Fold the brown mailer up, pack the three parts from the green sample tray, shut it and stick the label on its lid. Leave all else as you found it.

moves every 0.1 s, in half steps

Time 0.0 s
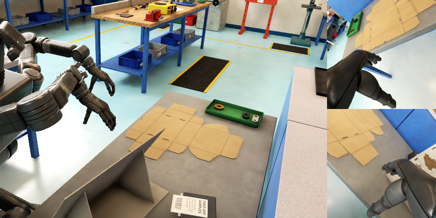C528 R448657510500600500599500487096t515488623i521606624m504606625r487607622l472604602e422603434 L433665603500600500401500513096t515512623i521394624m504394625r487393622l472396602e335616632

R499498498 L499498498
R499494498 L499494498
R498484500e495488503 L498484500e496480499
R496472499500500498500e491476504 L498472500500500498500e496462499
R496460499e487462503 L496460499e497448503
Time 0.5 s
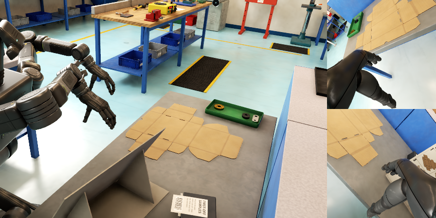C528 R448654510500600500599500487096t515488623i521606624m504606625r487607622l472604602e421601434 L433663603500600500401500513096t515512623i521394624m504394625r487393622l472396602e334613631

R497452497e483454502 L497452497e499444506
R499444498e483450504 L499442498e500444506
R499446498e483454502 L499446498e500450506
R499454498e487456503 L499454498e500456508
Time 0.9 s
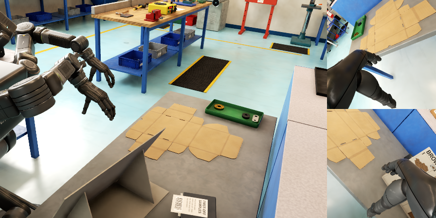C528 R447644510501600500599499487096t515488623i521606624m504606625r487607622l472604602e418592434 L432652603501600500401501513096t515512623i521394624m504394625r487393622l472396602e334602633

R499456498e487456503 L499456498e500454508
R500458498e486454505 L500456498e502454509
R500456498e486454505 L500454498e502454507
R500456498e489456503 L500456498e502456507
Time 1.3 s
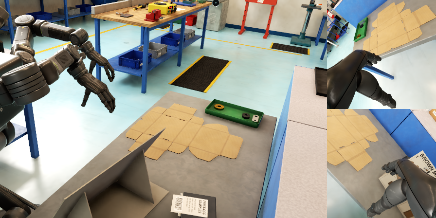C528 R447635510501600500599499487096t515488623i521606624m504606625r487607622l472604602e415583434 L432644603501600500401501513096t515512623i521394624m504394625r487393622l472396602e335593634

R500454498e489456503 L500454498e500454506
R501456496e489456503 L500456498e500454506
R500458498e491456504 L500456498e501456504
R500460498e491458504 L500458498e501458504
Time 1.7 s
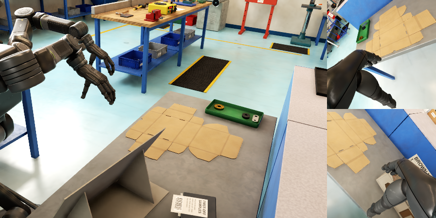C528 R448627510501600500599499487096t515488623i521606624m504606625r487607622l472604602e412574434 L432636603501600500401501513096t515512623i521394624m504394625r487393622l472396602e335584635

R500460498e493460504 L500458498e501458504
R500458498e493458504 L500458498e503456505
R500454498e493454504 L501452496e503454505
R500450498e493452504 L501450496e503450503
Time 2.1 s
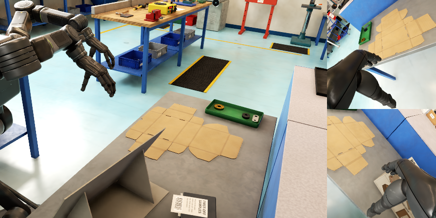C528 R448618510501600500599499487096t515488623i521606624m504606625r487607622l472604602e411566434 L432627604501600500401501513096t515512623i521394624m504394625r487393622l472396602e336575636

R501452496e493454504 L501452496e501450502
R501458496e495458503 L500456498e501454502
R501458496e497456503 L500454498e501452502
R500456498e497454503 L500454498e502448500
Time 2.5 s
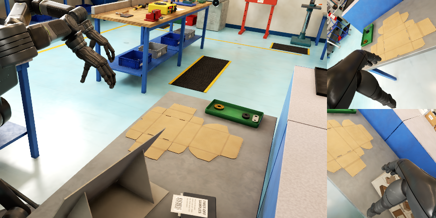C528 R448610510501600500599499487096t515488623i521606624m504606625r487607622l472604602e410557434 L433618603501600500401501513096t515512623i521394624m504394625r487393622l472396602e336566637

R500458498e499456504 L500458498e504444501
R500468498e501462504 L500466498e504450499
R500478498e501476504 L500478498e502462499
R500490498500500502500 L501490496500500502500e502480499
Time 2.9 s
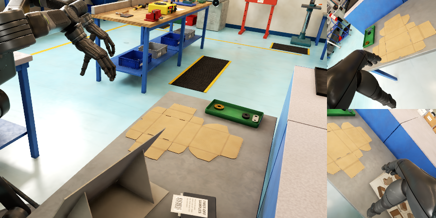C528 R448603510501600500599499487096t515488623i521606624m504606625r487607622l472604602e410549435 L433612604501600500401501513096t515512623i521394624m504394625r487393622l472396602e336556637

hold
hold
hold
hold
hold
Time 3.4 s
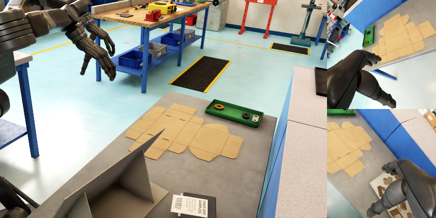C528 R448603510500600500599500487096t515488623i521606624m504606625r487607622l472604602e410549435 L433612603500600500401500513096t515512623i521394624m504394625r487393622l472396602e337556637

E491506
E468521
E440540
E421552
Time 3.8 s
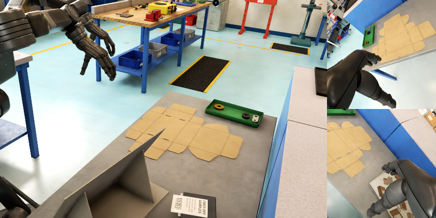C528 R448603510500600500599500487096t515488623i521606624m504606625r487607622l472604602e410549435 L433612603500600500401500513096t515512623i521394624m504394625r487393622l472396602e337556637

E424550
E447535
hold
hold
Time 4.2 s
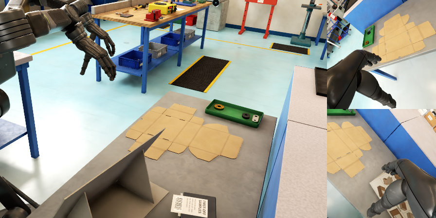C528 R448603510500600500599500487096t515488623i521606624m504606625r487607622l472604602e410549435 L433612603500600500401500513096t515512623i521394624m504394625r487393622l472396602e337556637

hold
hold
hold
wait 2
B501503499
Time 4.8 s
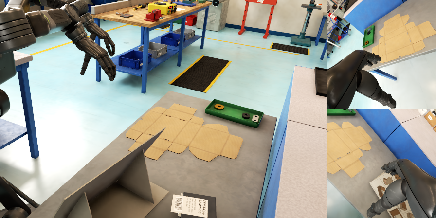C528 R448603510500600500599500487096t515488623i521606624m504606625r487607622l472604602e410549435 L433611603500600500401500513096t515512623i521394624m504394625r487393622l472396602e337556637

B501507498
B502513496
B504519494
B505524493
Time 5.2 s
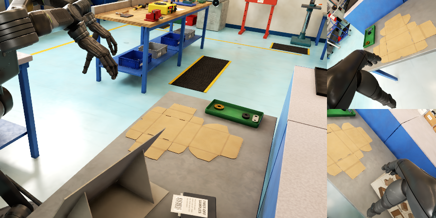C528 R450603515500600500599500486096t515488623i521606624m504606625r487607622l472604602e410549439 L436611608500600500401500514096t515512623i521394624m504394625r487393622l472396602e340556641

B506529491
B506534490
B508539488
B508542487
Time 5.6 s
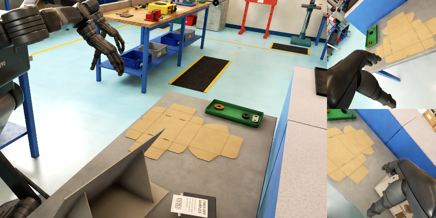C528 R455603526500600500598500483096t515488623i521606624m504606625r487607622l472604602e413549451 L444611619500600500401500517096t515512623i521394624m504394625r487393622l472396602e348556655

B509545486
B510550485
B511552484
B511555483
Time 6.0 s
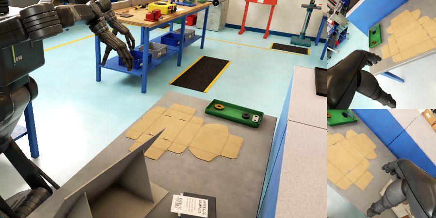C528 R463603541500600500598500478096t515488623i521606624m504606625r487607622l472604602e418549467 L457611635500600500402500522096t515512623i521394624m504394625r487393622l472396602e362556674

B511557482
B512559482
B512559482
B512559482
